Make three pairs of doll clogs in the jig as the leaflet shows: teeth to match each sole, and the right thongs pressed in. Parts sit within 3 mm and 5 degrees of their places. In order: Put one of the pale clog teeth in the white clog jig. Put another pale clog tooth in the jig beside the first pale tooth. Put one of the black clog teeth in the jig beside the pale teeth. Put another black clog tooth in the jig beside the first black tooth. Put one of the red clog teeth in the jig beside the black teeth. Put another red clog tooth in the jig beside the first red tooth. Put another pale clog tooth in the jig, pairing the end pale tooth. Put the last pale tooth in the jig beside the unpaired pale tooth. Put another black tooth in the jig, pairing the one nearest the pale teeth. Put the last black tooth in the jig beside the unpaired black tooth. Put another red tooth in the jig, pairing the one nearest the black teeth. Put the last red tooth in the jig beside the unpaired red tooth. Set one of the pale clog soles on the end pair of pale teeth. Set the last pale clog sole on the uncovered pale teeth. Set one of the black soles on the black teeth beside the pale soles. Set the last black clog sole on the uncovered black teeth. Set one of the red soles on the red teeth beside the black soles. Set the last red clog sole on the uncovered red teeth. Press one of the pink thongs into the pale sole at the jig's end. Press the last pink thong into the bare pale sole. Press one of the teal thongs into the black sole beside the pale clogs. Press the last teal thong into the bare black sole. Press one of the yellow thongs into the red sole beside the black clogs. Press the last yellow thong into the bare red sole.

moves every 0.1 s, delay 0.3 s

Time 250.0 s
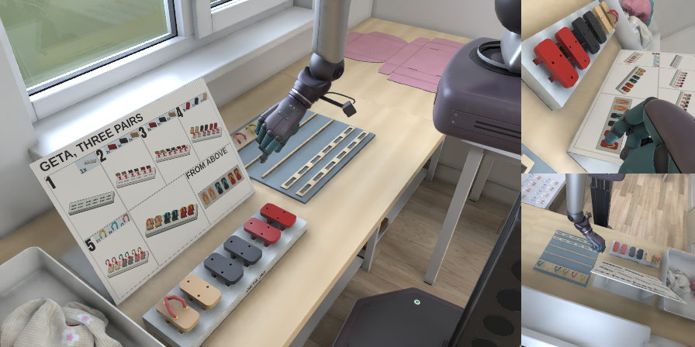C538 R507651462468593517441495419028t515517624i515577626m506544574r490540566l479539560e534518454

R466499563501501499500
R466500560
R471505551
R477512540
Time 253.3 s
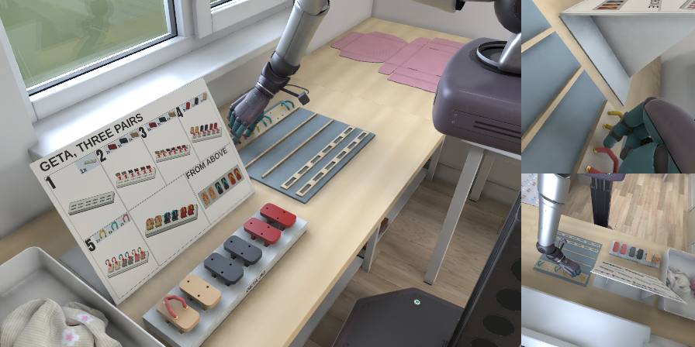C538 R487670505471594519440497420020t515522624i515570626m506544574r490540566l479539560e535549473

Rl501500497
Rm500500497r500500497
Rm500500497r500501498l501501498
hold
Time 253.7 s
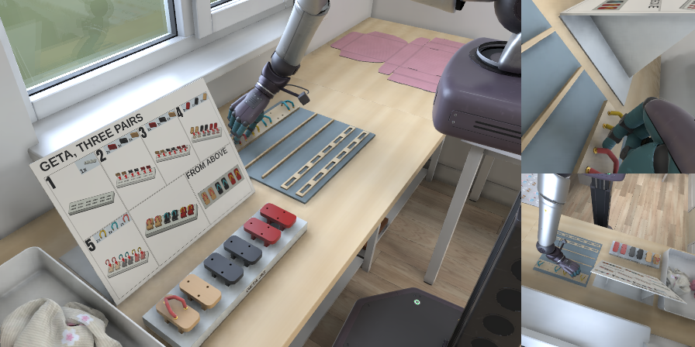C538 R487670505471594519440497420018t515523624i515568626m506544573r490540565l479539558e535549473

hold
R501487500
R501474499m500500499r500500498l500500499
R503457494
R508449487
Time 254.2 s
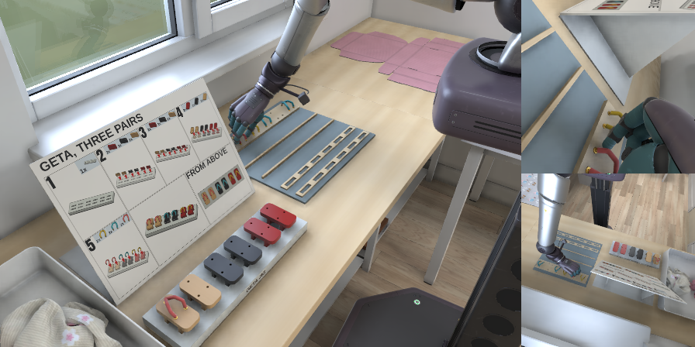C538 R487670505471594519440497420018t515523624i515568626m507544569r490541562l479540556e535549473

R517455472
R526468457
R532484446
R535494441
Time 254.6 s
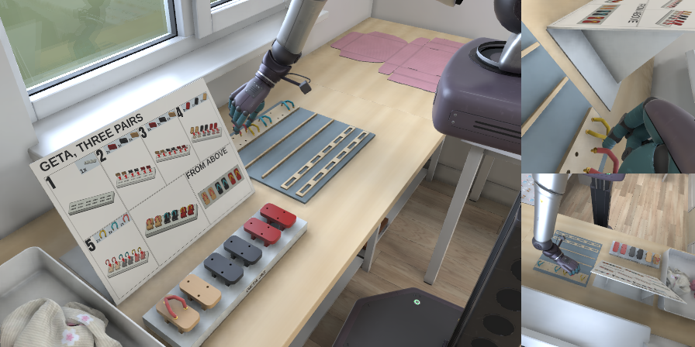C538 R489657503471594519440497420018t515522624i515568626m507544568r490541560l479540555e535534469

R535499439
R534500437
R528499435
R519500433e494487470
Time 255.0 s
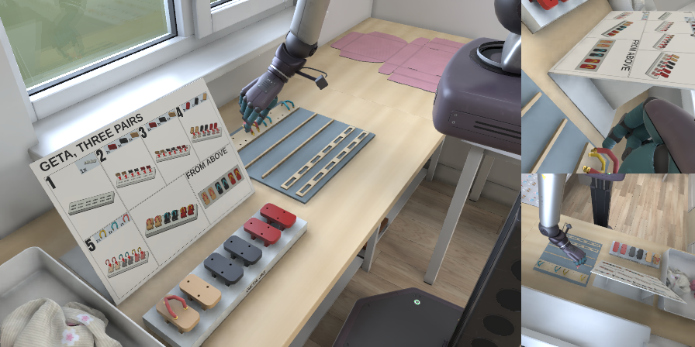C538 R497651489471594519439497420018t515522624i515568626m507544568r490541560l479540555e535524463

R506500432t501504499e492490465
R495500432500500499500e491492460
R485500432e492493459
R480500433e493495458
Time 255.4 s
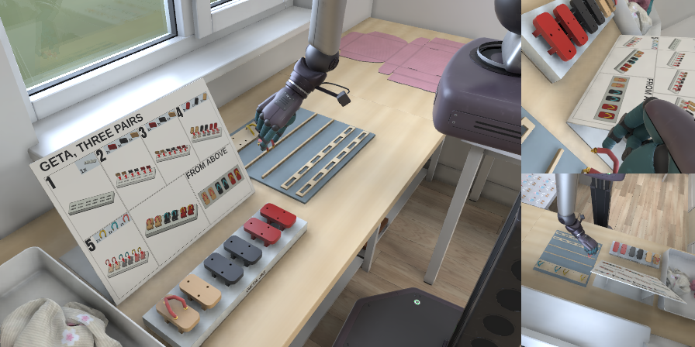C538 R506651468471594519440497420018t515522624i515568626m507544568r490541560l479540555e535518456

R477500434e494498457
R475499434
R475499434499500500500
R475498433
